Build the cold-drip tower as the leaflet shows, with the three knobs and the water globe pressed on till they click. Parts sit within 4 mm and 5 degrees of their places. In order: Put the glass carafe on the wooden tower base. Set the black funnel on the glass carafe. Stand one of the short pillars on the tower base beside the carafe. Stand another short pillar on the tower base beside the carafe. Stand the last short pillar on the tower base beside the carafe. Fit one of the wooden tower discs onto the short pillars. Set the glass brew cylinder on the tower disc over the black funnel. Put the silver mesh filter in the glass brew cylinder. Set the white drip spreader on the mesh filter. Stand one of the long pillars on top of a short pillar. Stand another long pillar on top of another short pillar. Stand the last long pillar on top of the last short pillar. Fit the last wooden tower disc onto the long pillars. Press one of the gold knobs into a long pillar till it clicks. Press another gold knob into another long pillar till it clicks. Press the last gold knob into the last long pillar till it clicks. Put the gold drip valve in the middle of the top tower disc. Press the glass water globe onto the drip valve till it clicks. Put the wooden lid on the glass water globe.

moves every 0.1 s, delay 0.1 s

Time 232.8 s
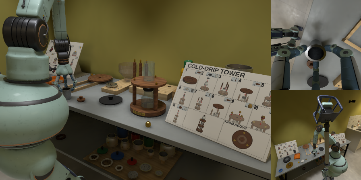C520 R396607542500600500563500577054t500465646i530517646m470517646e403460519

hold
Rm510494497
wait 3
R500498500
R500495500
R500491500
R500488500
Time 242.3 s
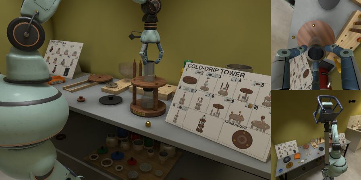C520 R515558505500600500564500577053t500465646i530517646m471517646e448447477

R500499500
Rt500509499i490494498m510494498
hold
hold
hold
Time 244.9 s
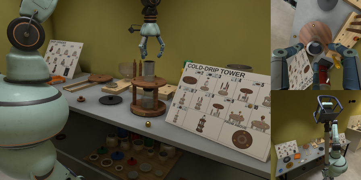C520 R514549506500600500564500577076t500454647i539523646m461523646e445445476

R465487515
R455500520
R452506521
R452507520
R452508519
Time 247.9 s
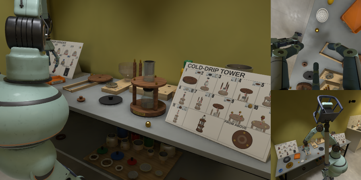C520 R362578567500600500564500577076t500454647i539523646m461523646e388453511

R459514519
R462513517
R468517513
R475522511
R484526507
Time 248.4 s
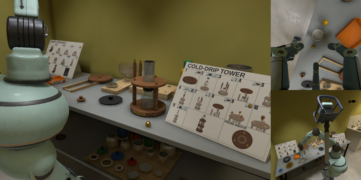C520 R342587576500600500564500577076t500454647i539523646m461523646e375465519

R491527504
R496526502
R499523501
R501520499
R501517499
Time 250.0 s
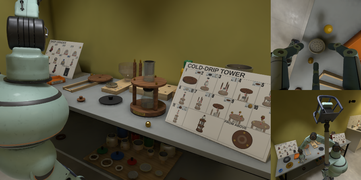C520 R338608578500600500564500577076t500454647i539523646m461523646e368482528

R499507500i500500501m500499500
R499509501t500501500i499499500
R499510501t500504500i495497500m505497500
R499511501t500500501i499499499m501500500
R499511500t500501500
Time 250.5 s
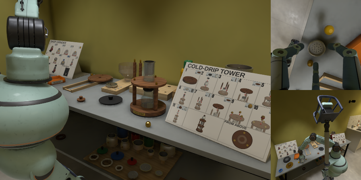C520 R338612578500600500564500577072t500456646i538522647m462522646e368485529

R499510500t500499500i502501500
R500508501
R500508501t500501500i500500501
R500507501t500501500
R500505501i499500500
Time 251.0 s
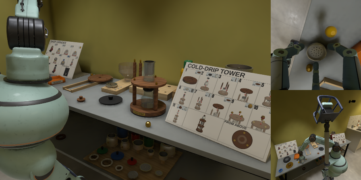C520 R338618578500600500564500577072t500456647i538522647m462522646e367489530

hold
R500501500
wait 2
R500500501i499499500m501499500
Rt500504499i495497499m505497499
Rt500505500i496498500m504498500
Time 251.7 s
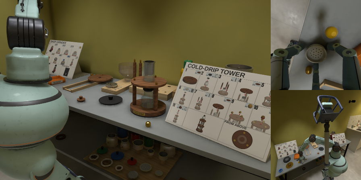C520 R337619579500600500564500577071t500457647i537522647m462522646e367490531

Rt500502500i499499500m501499500
Rt500504500i495497500m505497500
Rt500504500i496498500m503498500
Rt500504500i496498500m504498500
Rt500501500i499500500m500500501
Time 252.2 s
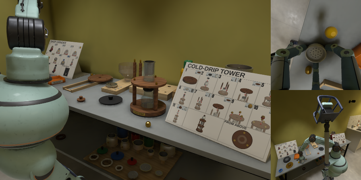C520 R337619579500600500564500577058t500463646i532518646m468519646e367490531

Rt500503499i496497499m504497499
Rt500507498i491494497m509495497
Rt500510498i487492496m513492496
Rt500509498m512493497
hold
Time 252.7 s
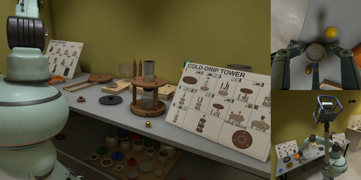C520 R337619579500600500564500577054t500464646i530517646m469517646e367490531

Ri489493497
Rm512494497
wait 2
R500496500
R500491500
R500486500
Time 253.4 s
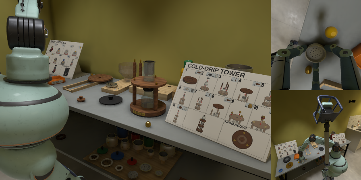C520 R338618579500600500564500577054t500464646i530517646m470517646e367489530

R500481500
R502477499
R505473498
R511471496
R519471493
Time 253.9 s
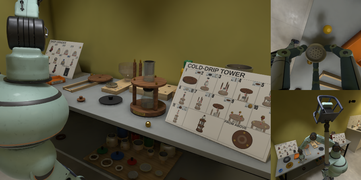C520 R338607579500600500564500577054t500464646i530517646m470517646e369481527

R528475489
R535479485
R539482483
R540483483
R539484484
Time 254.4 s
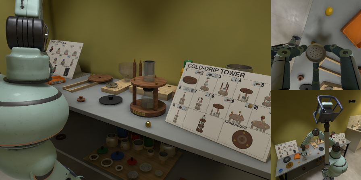C520 R357593571499600501564500577054t500464646i530517646m470517646e382463519

R540484483
R540485483
R539486483
R539485483
R538484482
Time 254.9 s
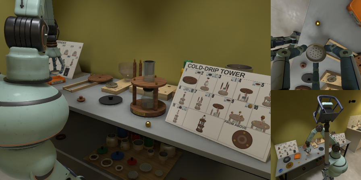C520 R376586563499600501564500577054t500464646i530517646m470517646e393454513

R539484482
R540485482
R539486483
R540485483
R540485484
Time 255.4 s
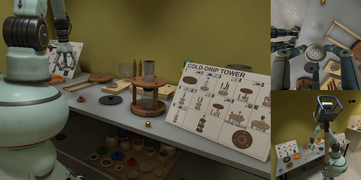C520 R400577553499600501563500577054t500464646i530517646m470517646e406443499

R540485484
R540485484
R540485483
R540486483
R540486484
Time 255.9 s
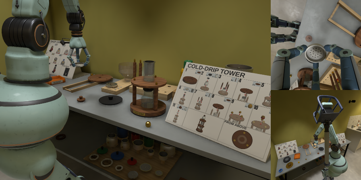C520 R420569544499600501564500577054t500464646i530517646m470517646e412439490

R540486484
R539486484
R538486485
R539485484
R539485483
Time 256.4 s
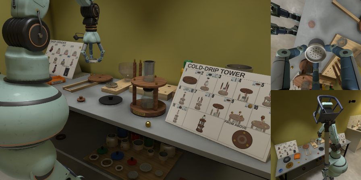C520 R443561535499600501564500577054t500464646i530517646m470517646e417435480

R538485483
R538485484i488495497
R539486484
R540487484
R539488485
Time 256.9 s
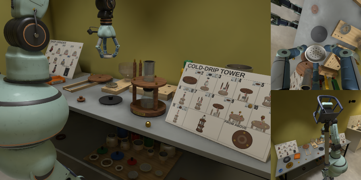C520 R463553527499600501564500577054t500465646i530517646m469517646e420434476

R539489484
R540491483
R539494484
R536497485
R533498486
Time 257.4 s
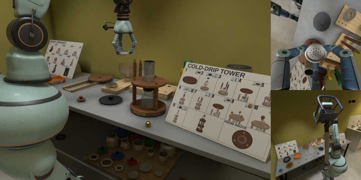C520 R484548518499600500564500577054t500465646i529517646m469517646e427436475

R531499486
R530500488
R527500489
R524500490
R521500491
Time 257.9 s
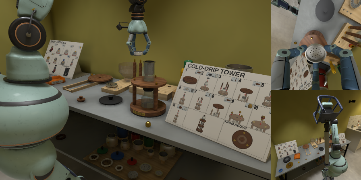C520 R501547511499600500564500577054t500465646i529517646m469517646e436440475

R519501492
R517502493
R514503494i489493497m512494496
R512503495
R509504496
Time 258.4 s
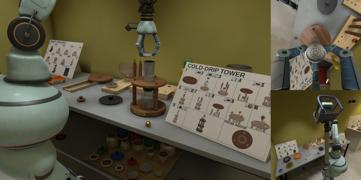C520 R512548506499600500564500577054t500465646i530517646m470517646e443443476

R507505497
R505505498
R503505499
R501505500
R500505500
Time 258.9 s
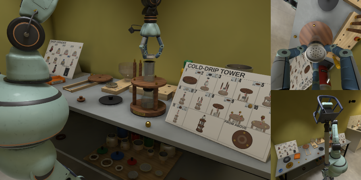C520 R515551505500600500564500577054t500465646i530517646m470517646e445445476

hold
hold
hold
R499501500
hold
R500502501
